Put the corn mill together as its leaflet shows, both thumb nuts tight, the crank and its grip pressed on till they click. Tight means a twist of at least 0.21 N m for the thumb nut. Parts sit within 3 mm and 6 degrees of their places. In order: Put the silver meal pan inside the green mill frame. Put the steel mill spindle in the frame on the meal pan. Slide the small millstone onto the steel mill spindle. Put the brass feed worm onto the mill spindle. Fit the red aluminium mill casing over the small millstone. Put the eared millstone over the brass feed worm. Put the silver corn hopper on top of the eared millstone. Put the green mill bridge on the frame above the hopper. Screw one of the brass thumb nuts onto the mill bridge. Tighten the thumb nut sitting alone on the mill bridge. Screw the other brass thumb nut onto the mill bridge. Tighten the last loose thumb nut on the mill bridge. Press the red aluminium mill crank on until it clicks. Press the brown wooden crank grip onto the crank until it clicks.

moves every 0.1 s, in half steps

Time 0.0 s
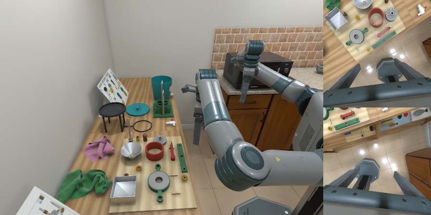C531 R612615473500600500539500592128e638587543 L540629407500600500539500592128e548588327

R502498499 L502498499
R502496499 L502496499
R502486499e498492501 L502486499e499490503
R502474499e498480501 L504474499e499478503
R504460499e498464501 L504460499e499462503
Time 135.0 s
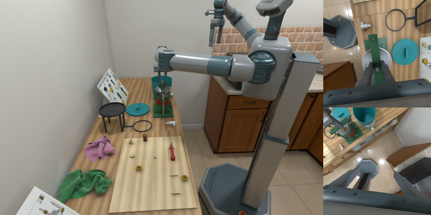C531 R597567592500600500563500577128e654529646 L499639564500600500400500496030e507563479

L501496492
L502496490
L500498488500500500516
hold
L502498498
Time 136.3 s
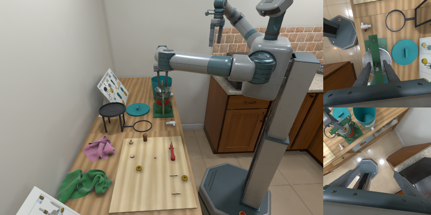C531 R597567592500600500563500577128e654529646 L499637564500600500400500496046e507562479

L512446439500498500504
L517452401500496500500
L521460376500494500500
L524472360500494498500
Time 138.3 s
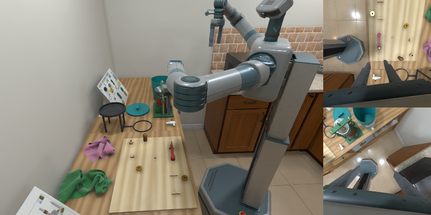C531 R597567591500600500563500577128e654530646 L515637459500600500402500481050e523563374

L522564372500494500500e599524393
L523570374500494500500e604518400
L525572374500494500500e607512408
L525574376498494500500e607510419
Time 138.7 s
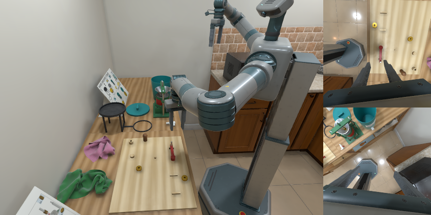C531 R597567591500600500563500577128e654530646 L518648438500600501403500478050e540566357

L522572380e603506428
L522574382498494500500e600502438
L522576382500494502500e596498445
L522578380500494502500
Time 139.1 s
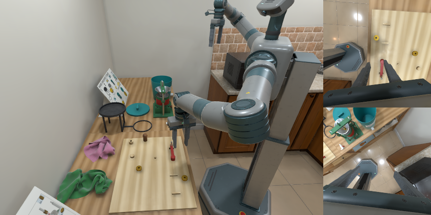C531 R597567591500600500563500577128e654529646 L521660419500600500403500474050e557567345

L520578380500494502500
L518572383
L516566395500496500500
L513558423
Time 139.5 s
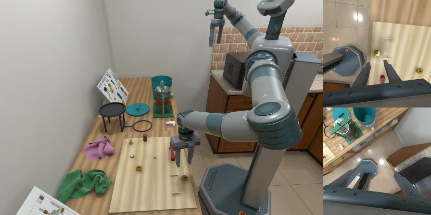C531 R597567591500600500563500577128e654529646 L524673400500600501404500472050e570566340

L510548455
L506532479498498502500
hold
hold
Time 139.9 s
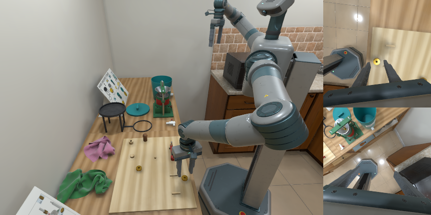C531 R597567591500600500563500577128e654529646 L525680394500600500404500471050e570565339

L504500501500500500500
hold
hold
L502498500
hold
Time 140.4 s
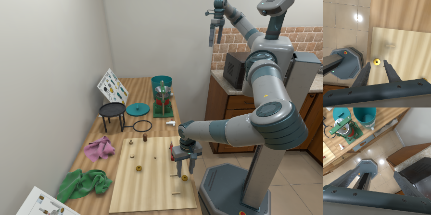C531 R597567591500600500563500577128e654529646 L525680394500600500404500471050e570565339

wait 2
L503498505
hold
L503498505
hold
